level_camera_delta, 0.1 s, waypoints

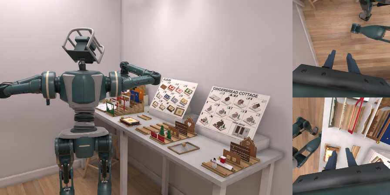R -172 343 1965, 0 100 0, 47 0 88, 28. L -734 422 1778, 1 100 -1, 31 -1 -95, 36. Base. Camera 574, 1 20 98, 100 -3 0

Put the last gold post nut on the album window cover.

R514500495500504500500 L501501500500500500500 B501500516
